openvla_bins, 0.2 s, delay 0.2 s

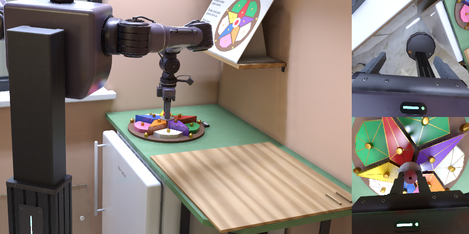R -38 -10 2196, -6 95 31, 13 32 -94, 28. L -477 -336 1999, -5 95 31, 96 13 -24, 110. Base. Camera 755, 5 -95 -32

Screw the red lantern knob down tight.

128 127 128 126 206 155 0 128 128 128 128 128 128 255 128 128 128
